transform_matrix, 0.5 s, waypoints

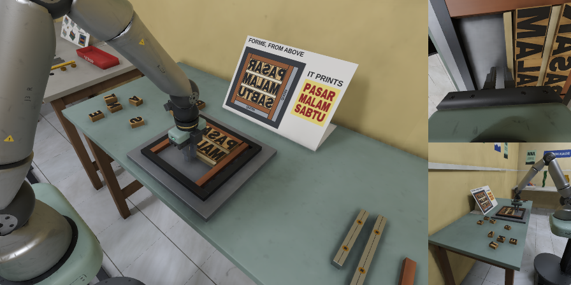R 478 -28 41, 0 0 -100, 100 0 0, 16. Base. Camera 112 -468 587, 56 51 -66, 67 -74 -1
matrix: 0.004 1.000 -0.001 0.478 1.000 -0.004 0.003 -0.028 0.003 -0.001 -1.000 0.041; gripper: 0.016
base: 0.000 0.000 0.000

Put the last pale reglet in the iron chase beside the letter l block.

matrix: 0.004 1.000 0.000 0.486 1.000 -0.004 0.003 -0.028 0.003 0.000 -1.000 0.041
